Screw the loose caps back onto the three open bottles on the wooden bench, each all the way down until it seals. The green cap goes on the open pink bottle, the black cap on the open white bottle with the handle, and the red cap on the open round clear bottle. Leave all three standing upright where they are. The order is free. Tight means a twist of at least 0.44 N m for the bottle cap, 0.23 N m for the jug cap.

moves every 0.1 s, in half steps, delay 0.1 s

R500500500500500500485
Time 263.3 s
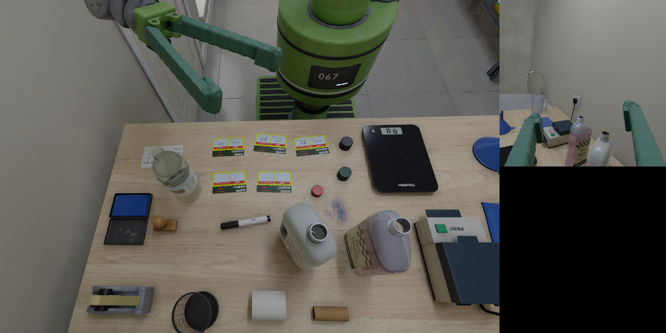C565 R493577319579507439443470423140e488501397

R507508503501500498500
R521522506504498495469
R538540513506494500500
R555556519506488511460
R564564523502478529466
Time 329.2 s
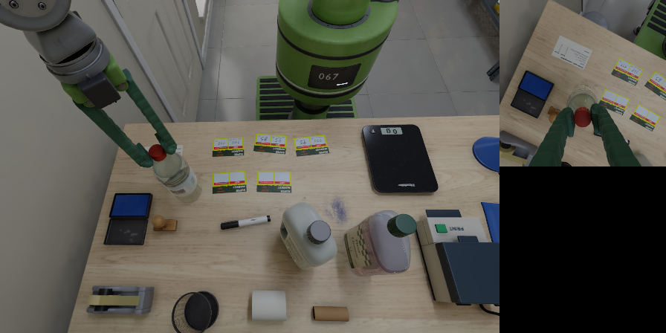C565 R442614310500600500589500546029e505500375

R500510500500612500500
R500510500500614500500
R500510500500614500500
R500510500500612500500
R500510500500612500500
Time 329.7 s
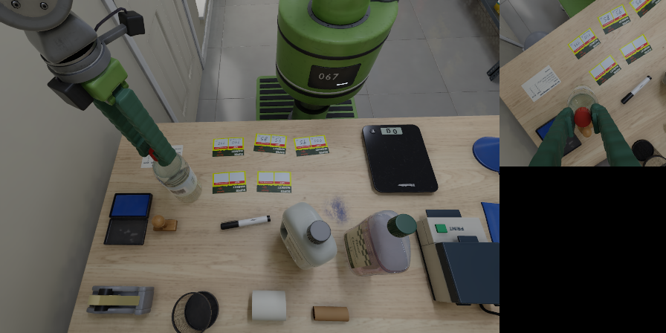C565 R442614310500600500583500444029e505499375

R500510500500612500500
R500510500500614500500
R500510500501614498500
R500510500501612498500
R500510500500612500500
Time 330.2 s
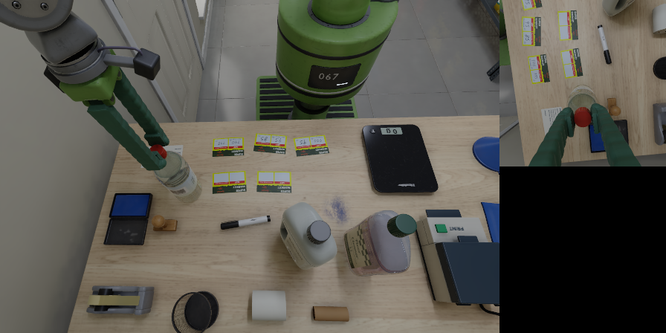C565 R442614310500600500491500400029e505499375

R500510500500612500500
R500510500501614498500
R500510500501614498500
R500510500500612500500
R500510500500612500500
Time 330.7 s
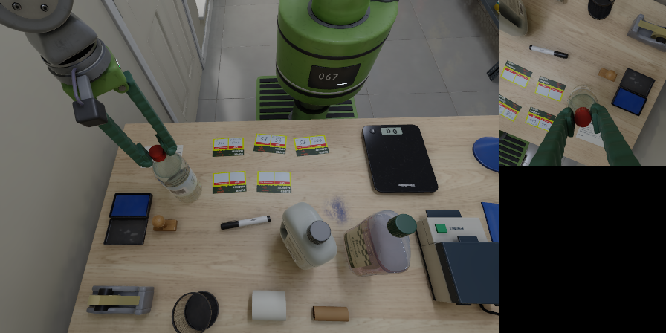C565 R442615310500600500409500459029e505500375

R500510500500612500500
R500508500500608500500
R500506500500586500500
R500502500500556500515
R500502500500528500500
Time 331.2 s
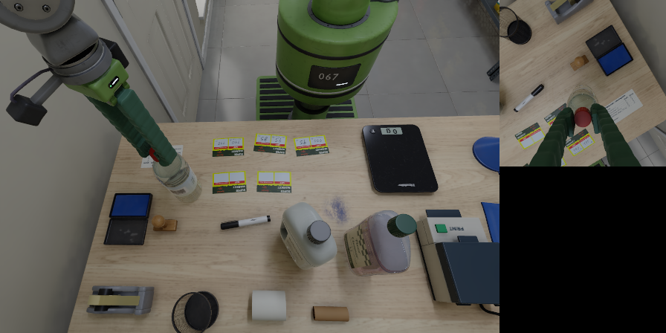C565 R442615310500600500414500551029e505499375

R500500500500510500500
hold
hold
hold
hold
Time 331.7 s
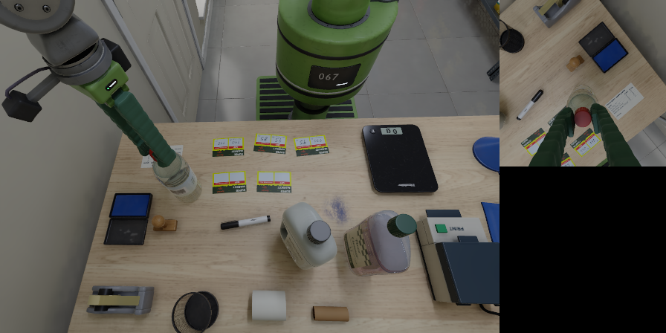C565 R442615310500600500416500555032e505499375

hold
hold
hold
R500498500500496500500
R500488500500472500500
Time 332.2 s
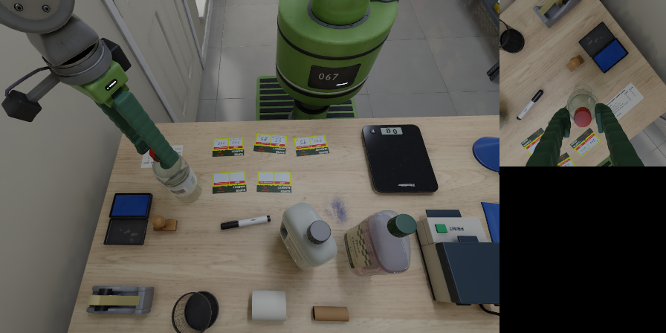C565 R442615310500600500416500554045e505499375

R500476500500442500500
R500474500500416500500
R500480500500400500467
R500488500501394498500
R500496500501394498500
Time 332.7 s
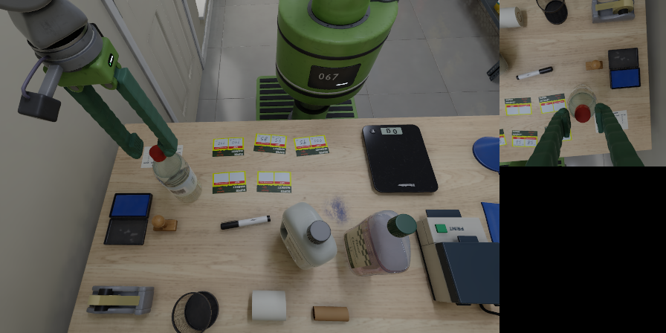C565 R442609310500600500401500487045e506498376

R498500499500398500500
R500500500500408500500
R501500498500428500500
R501502498500452500472
R500502500500476500500
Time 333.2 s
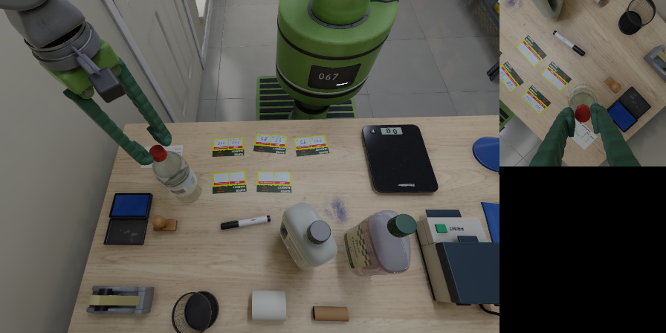C565 R442609310500600500443500418024e506498376

R500500500500492500500
hold
R500502500
R500508500
R499514502
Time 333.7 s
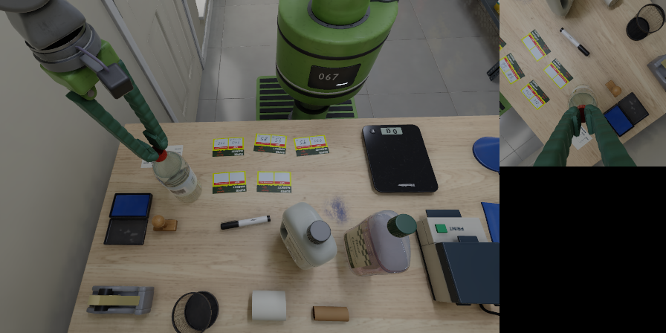C565 R442610310500600500448500414007e506498376

R499520502
R501528503
R501538503
R501546503
R501548503
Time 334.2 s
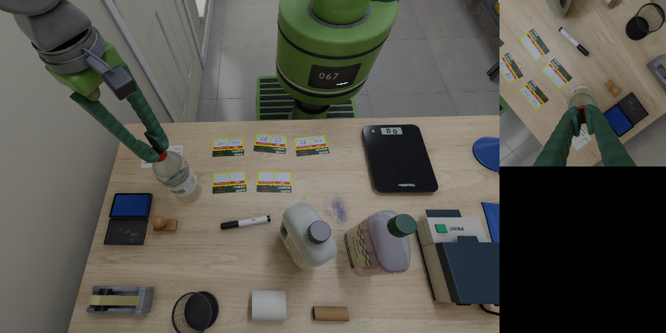C565 R442611310499600499448499414007e506498376

hold
hold
R503554503
R503560503501508498500
R503562503501544498500
R503562503503584497500
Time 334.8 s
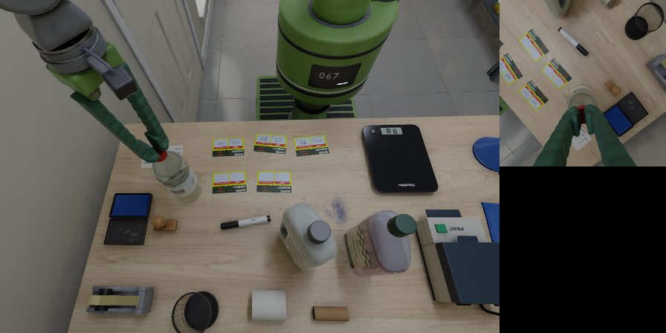C565 R442611310499600499446498416007e506498376

R503562503503602497500
R503562503501606496500
R503562503501606498500
R503562503503606499500
R503562503503606497500
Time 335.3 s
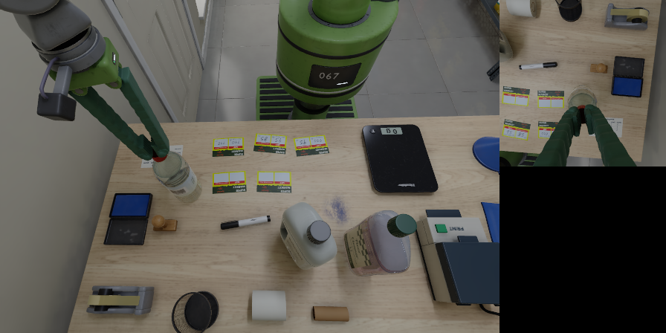C565 R442611310499600499400499500007e506499376

R503562503501600496500
R503562503501564498500
R504562501503526497500
R504562501
hold
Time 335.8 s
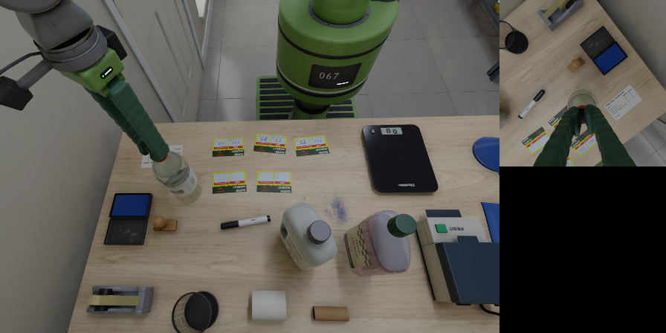C565 R441611310499600499415500553007e505499376

R504558501
R504546501
R504530501
R502508501
R502486501501502498540
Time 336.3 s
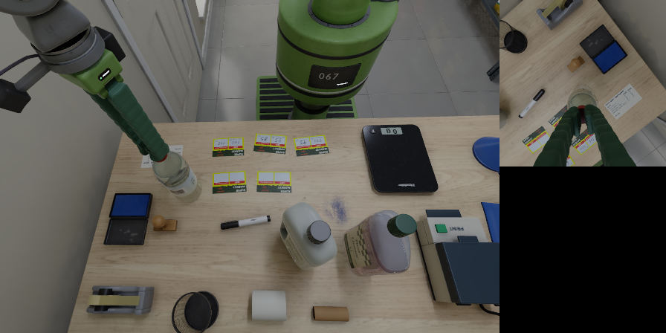C565 R441611310500600500416500554007e505499376

R504466501500502500540
R506452507499502504540
R514446514493498508540
R520442521485492516540
R531440531478488524540
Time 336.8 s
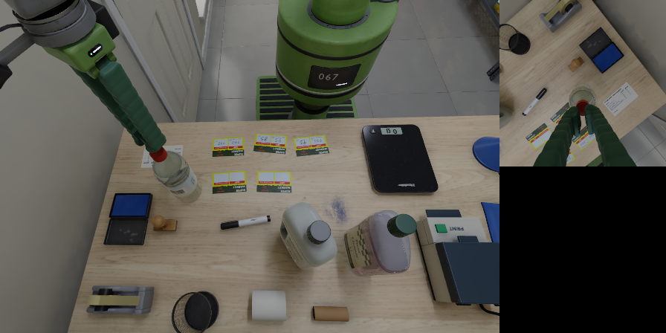C565 R443600312496600496415499553012e514489384

R539444539475486527540
R542452542473486530540
R541460544472486532540
R542472542474486533540
R535484537476486534540
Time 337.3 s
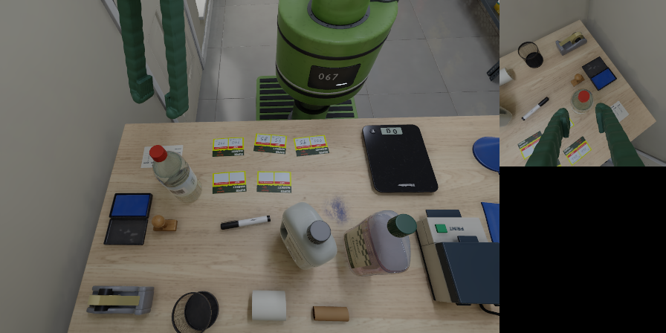C565 R453587321472592471411487544051e538475409

R524492527480488529540
R517496517486492520540
R509500510494496510540
R503502503499500504540
R500500500500500500540
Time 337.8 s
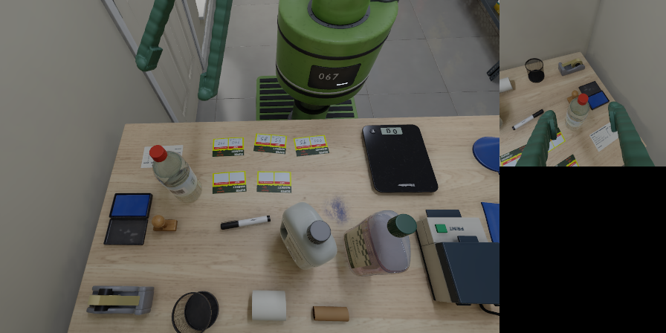C565 R459584328455577454412473539096e554472426

R500500500503500499535
hold
R501502498500500500500
hold
R500500500
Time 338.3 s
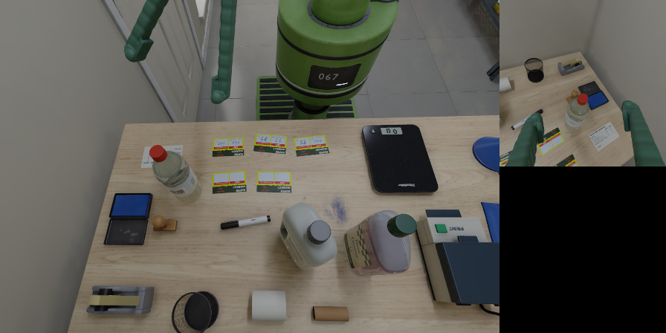C565 R460584328455577454412473539140e555472426

hold
hold
hold
hold
hold
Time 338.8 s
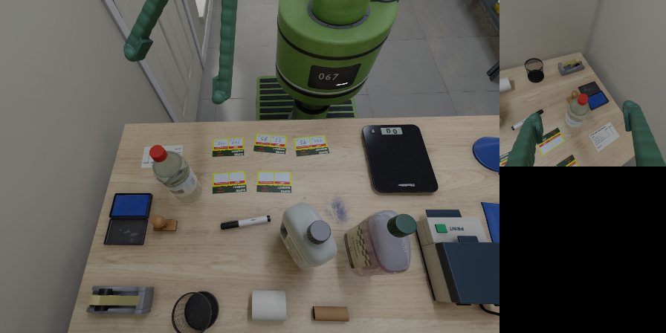C565 R460584328455577454412473539140e554472426

hold
hold
hold
hold
hold
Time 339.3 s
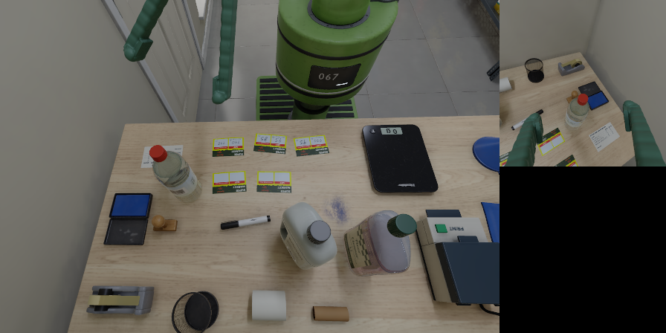C565 R460584328455577454412473539140e554472426

done
